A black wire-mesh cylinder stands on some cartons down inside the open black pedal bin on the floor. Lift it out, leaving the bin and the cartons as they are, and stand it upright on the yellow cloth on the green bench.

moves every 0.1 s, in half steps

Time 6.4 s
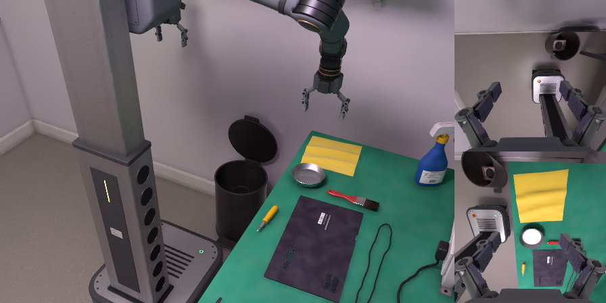C537 R574690549500600500588500453106e547583490 L442688679500600500588500453106e404636608

R497496497 L498498499
R496496501
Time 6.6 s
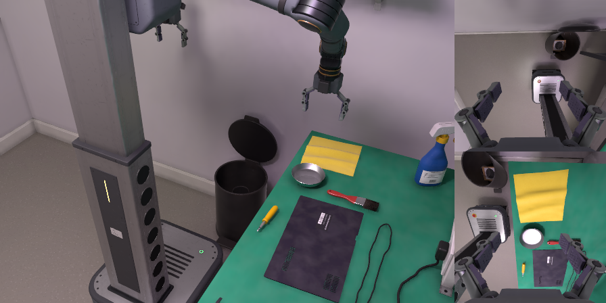C537 R573690549500600500588500453106e547583491 L442688679500600500588500453106e404636608

R494496509 L498498499
R485498533
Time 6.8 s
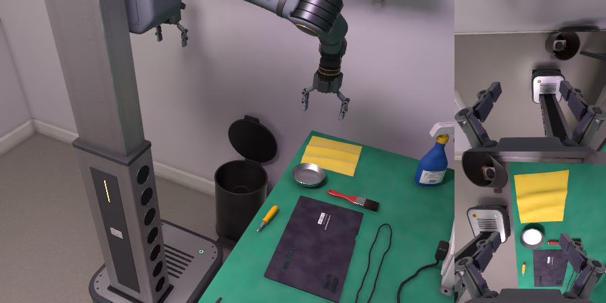C537 R573690550500600500588500453106e546585490 L442688679500600500588500453106e404636608

R475500564
R463504594
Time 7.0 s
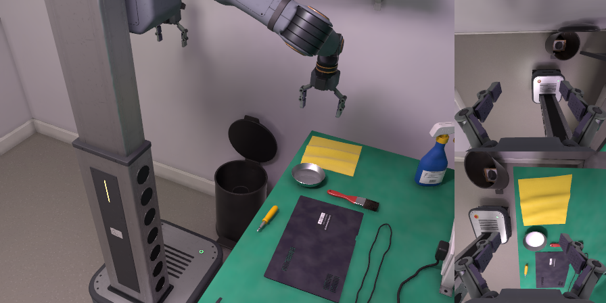C537 R571690556499600500588501453106e542596488 L442688679500600500588500453106e404636608

R455508610
R449510619
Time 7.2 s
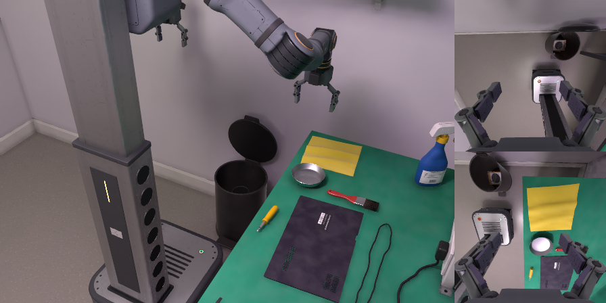C537 R568691566499600500588501453106e535612493 L442688679500600500588500453106e404636608

R446512620
R442512619
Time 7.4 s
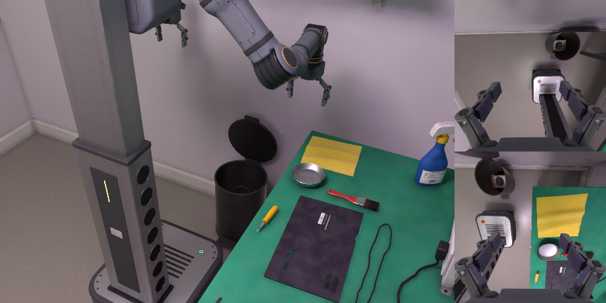C537 R563693576499600500588501453106e527624502 L442688679500600500588500453106e404636608

R441514617
R437514614
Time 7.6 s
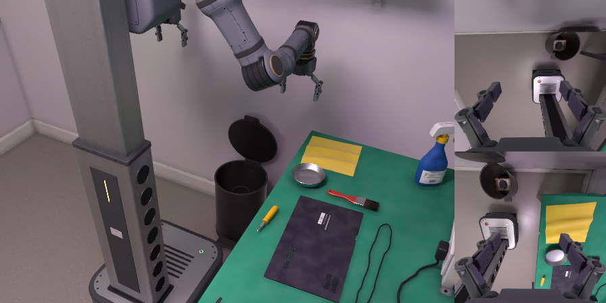C537 R558694587499600500588501453106e521633513 L442688679500600500588500453106e404636608

R434516611
R433518609
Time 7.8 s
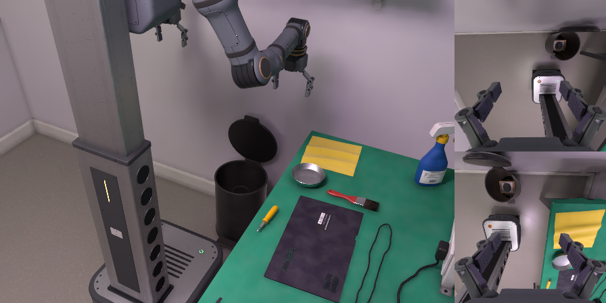C537 R553696596499600500588500453106e514638523 L442688679500600500588500453106e404636608

R429518608
R427520605
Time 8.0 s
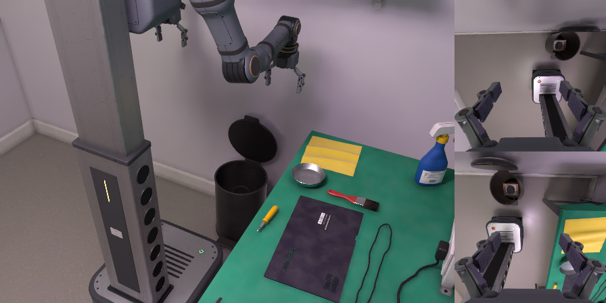C537 R547698606499600499588500453106e507640533 L442688679500600500588500453106e404636608

R426520603
R423522598
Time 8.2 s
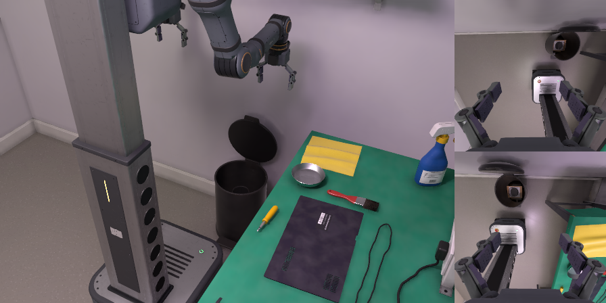C537 R540700615499600499588500453106e502640542 L442688679500600500588500453106e404636608

R421522597
R418524594
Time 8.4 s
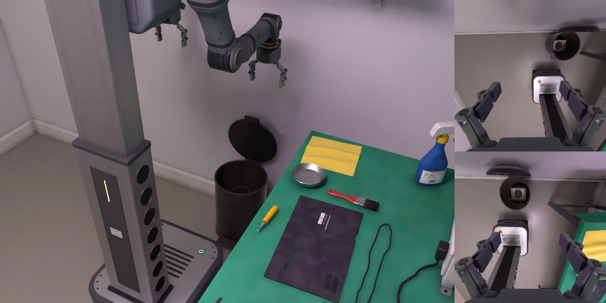C537 R533702624500600499588500453106e497639550 L442688679500600500588500453106e404636608

R416524592502500499500
R418524584
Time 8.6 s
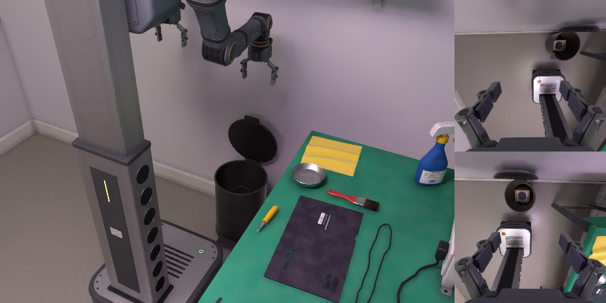C537 R526705632500600499588500453106e492637557 L442688679500600500588500453106e404636608

R425522576
R436518562
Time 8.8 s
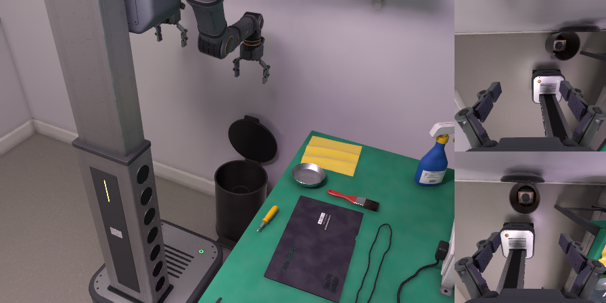C537 R519707639500600499588500453106e489634563 L442688679500600500588500453106e404636608

R449514547
R468508529
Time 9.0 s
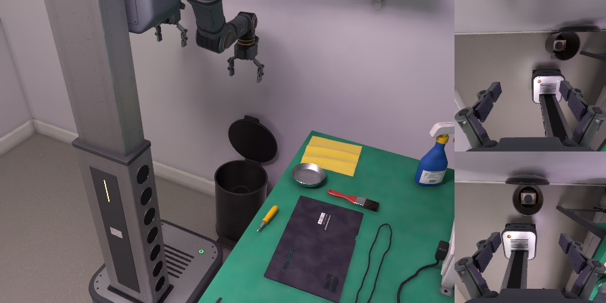C537 R515708643500600499588500453106e488632568 L442688680500600500588500453106e404636608

R482504512
R495498503
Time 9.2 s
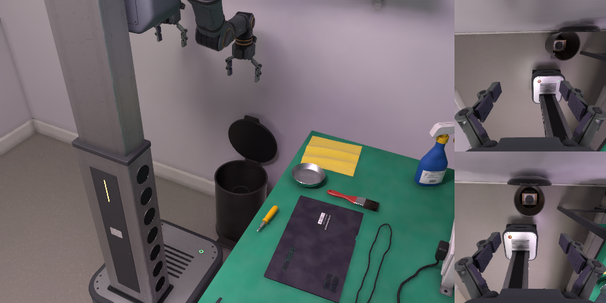C537 R514709644500600500588500453106e488630569 L442688679500600500588500453106e404636608

R499498498
hold
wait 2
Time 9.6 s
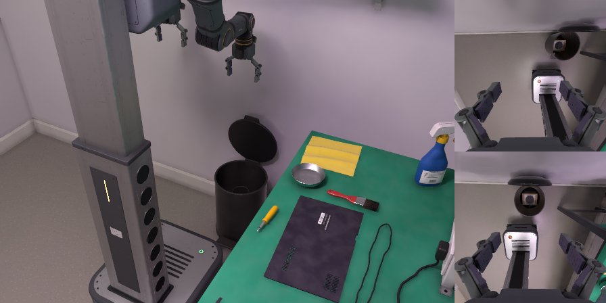C537 R514709644500600500588500453106e487631569 L442688679500600500588500453106e404636608

hold
R500496494
hold
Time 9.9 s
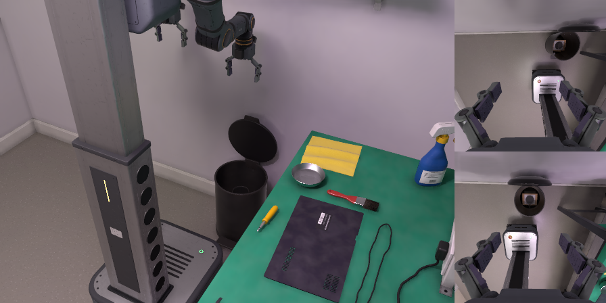C537 R514708644500600500588500453106e487631569 L442688679500600500588500453106e404636608

hold
hold
hold
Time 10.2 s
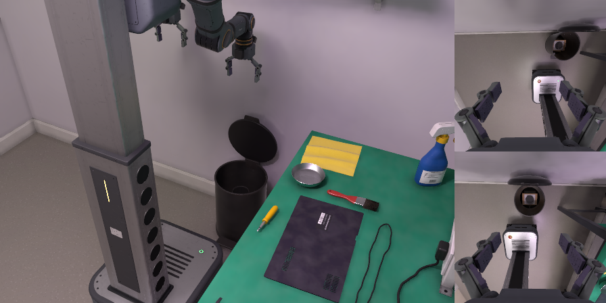C537 R514708644500600500588500453106e487631569 L442688679500600500588500453106e404636608

hold
R501502498 L499502498
R501508498e505506505 L499508498e501508502
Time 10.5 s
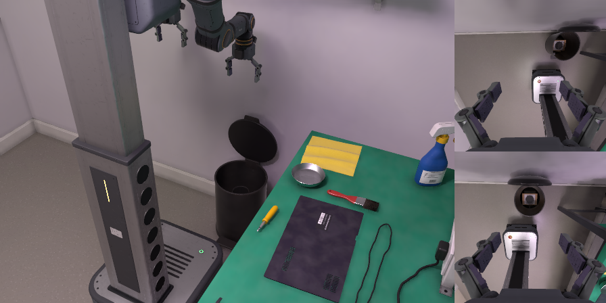C537 R514709644500600500588500453106e487631569 L442688679500600500588500453106e404636608

R501516498e505516505 L499516498e501518502
R499524498e503526505 L501524498e501528502
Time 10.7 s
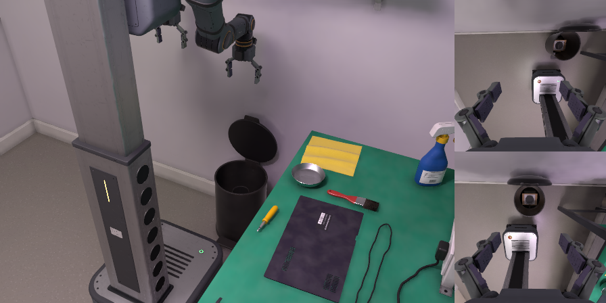C537 R514710644500600500588500453106e487632569 L442690679500600500588500453106e404637608

R499530498e503532505 L501532498e501534502
R499540498e503540505 L501540498e501540502
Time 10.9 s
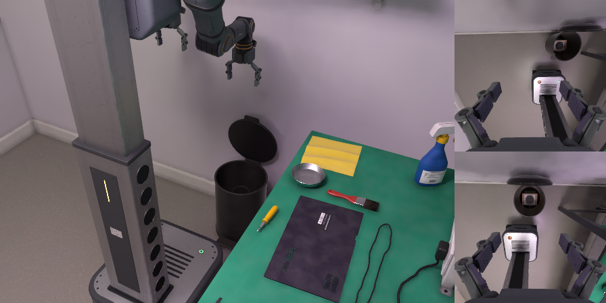C537 R514714644500600500588500453106e487635569 L442693679500600500588500453106e404640608

R501546498e503546505 L499546498e501546502
R501554498e505548505 L499552498e501550502
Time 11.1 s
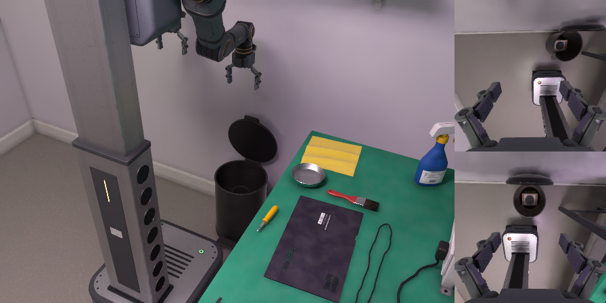C537 R514718644500600500588500453106e487639569 L442697679500600500588500453106e404644608

R501560498e507546506 L501560498e501550502
R499558498e507546506 L501560498e501550502
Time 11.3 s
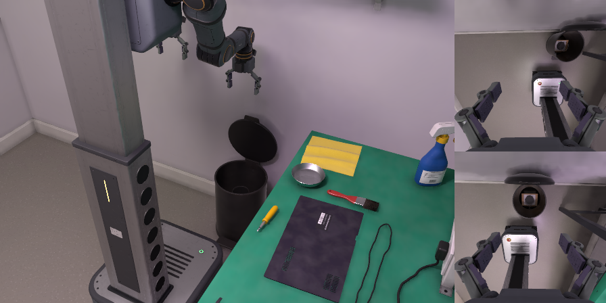C537 R514724644500600500588500453106e488643569 L442703679500600500588500453106e404649608

R499556498e505546505 L501556498e501550502
R499550498e503548503 L499548498e501550502
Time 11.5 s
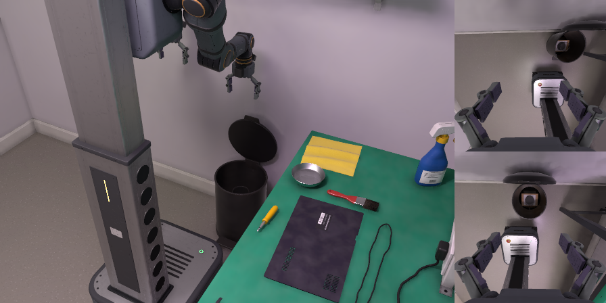C537 R514729644500600500588500453106e488648569 L442708680500600500588500453106e404653608

R499548498e503548503 L499548496e501550502
R501546498e503548503 L499548498e501550502
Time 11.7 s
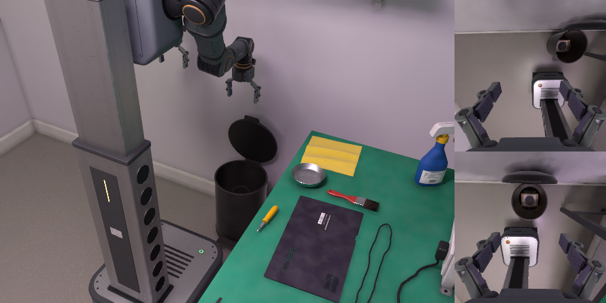C537 R514733644500600500588500453106e488652569 L442712679500600500588500453106e404658608

R501548498e503548505 L501550498e501550502
R501550498e503548505 L501550498e501550504
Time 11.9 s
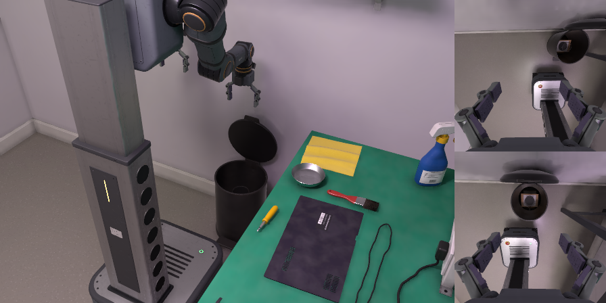C537 R514738644500600500588500453106e488657569 L442717679500600500588500453106e404662608

R501550498e503550503 L501548498e501550502
R499550498e503550503 L499550498e501550502
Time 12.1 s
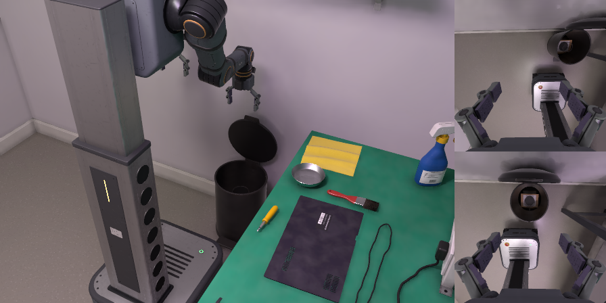C537 R514742644500600500588500453106e488661570 L442722679500600500588500453106e404667608

R499548496e501550502 L499548498e501550502
R499548496e501548502 L499548498e501548502
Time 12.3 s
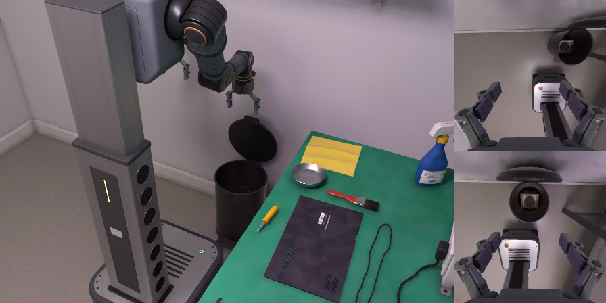C537 R514747644500600500588500453106e488666569 L442726679500600500588500453106e404671608

R501546498e503548503 L501546498e501548502
R501550498e503548505 L501550498e501550502
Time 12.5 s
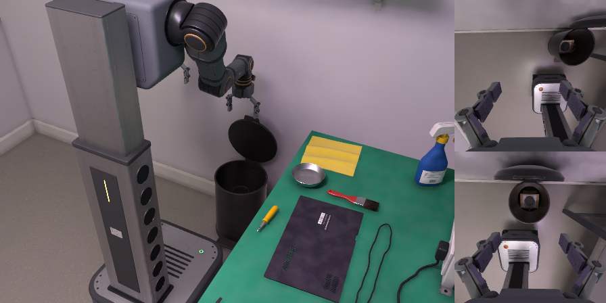C537 R514751644500600500588500453106e488670569 L442730679500600500588500453106e404676608

R501550498e503548505 L501550498e501550502
R499550498e503548505 L501550498e501550502
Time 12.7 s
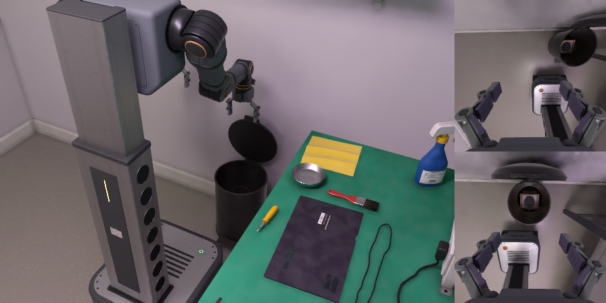C537 R514756644500600500588500453106e488675569 L442735679500600500588500453106e404680608

R499546498e501548502 L501546498e501548502
R499546498e501548504 L499546498e501548502
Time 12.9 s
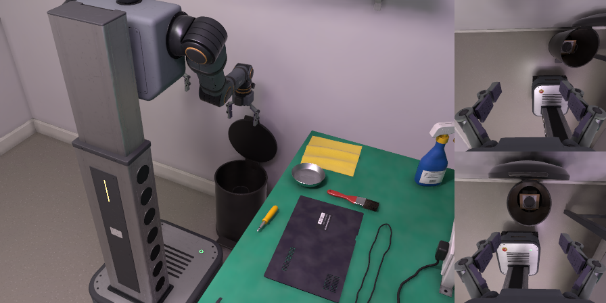C537 R514760644500600500588500453106e488679569 L442739679500600500588500453106e404685608

R499546498e503548503 L499546498e501548504
R501546498e503548505 L499546498e501548504
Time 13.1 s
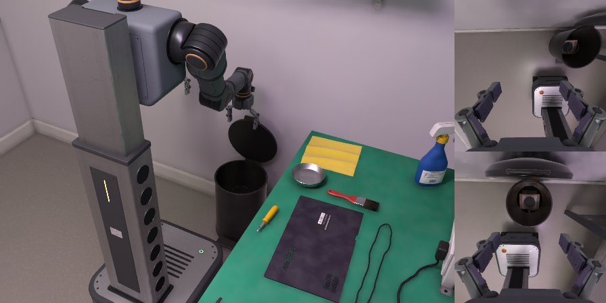C537 R514764644500600500588500453106e488684569 L442744679500600500588500453106e404689608

R501550498e503548505 L501550498e501548502
R501548498e503548505 L500550500e501550504
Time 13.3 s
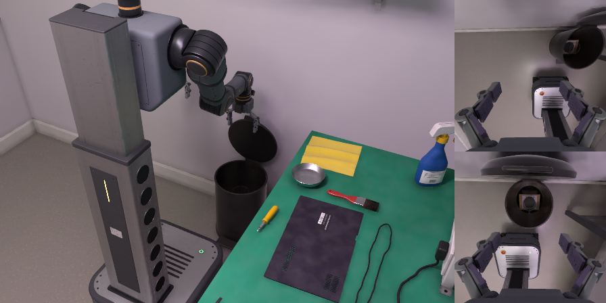C537 R514769644500600500588500453106e488688569 L442748679500600500588500453106e404694608

R499548498e503548505 L501548498e501550504
R501548498e503548505 L501548498e501550502
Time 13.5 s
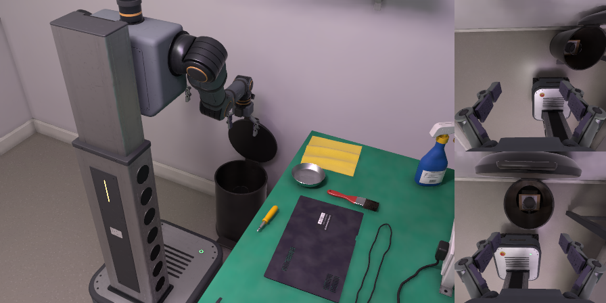C537 R514773644500600500588500453106e488693569 L442753679500600500588500453106e404698608

R499548498e503548505 L499546498e501550502
R501550498e503548505 L499550498e501550502
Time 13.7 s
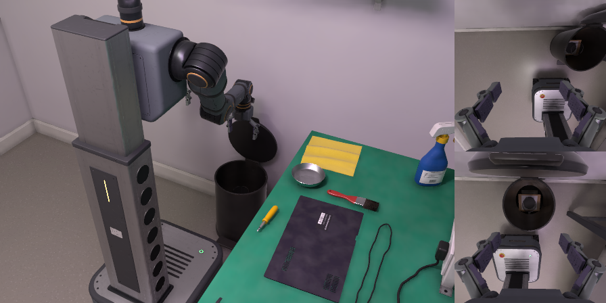C537 R514778644500600500588500453106e488697569 L442757679500600500588500453106e404703608

R500548500e503548505 L498550499e501550502
R499550498e503548503 L501550498e501550502
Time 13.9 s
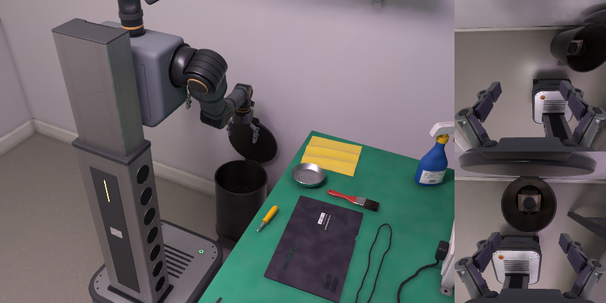C537 R514782644500600500588500453106e488701570 L442762679500600500588500453106e404707608

R499548498e501548502 L501548498e501548502
R499546498e501548502 L501546498e501548502
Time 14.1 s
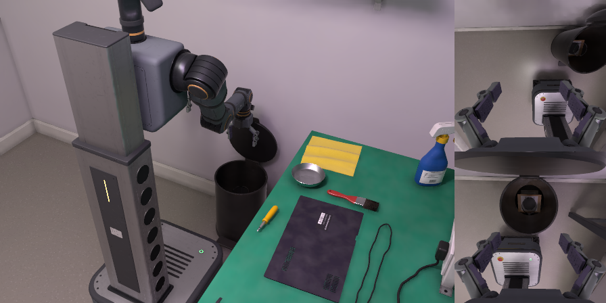C537 R514787644500600500588500453106e488706569 L442766679500600500588500453106e404711608

R501546498e503548505 L501546498e501548502
R501548498e503548505 L500548500e501550502
